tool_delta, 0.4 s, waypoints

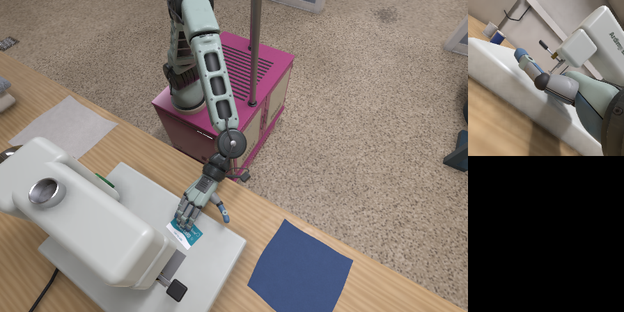R -120 632 175, -29 84 -46, -45 -54 -71, 31, tips 92 41 50, 18 85 105, 4 85 105, -11 84 102, -24 84 88. Camera 667, -3 87 50, 100 3 0

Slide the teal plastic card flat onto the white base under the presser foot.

R503535524500500500495t501502497i500497501m500497500l501500500
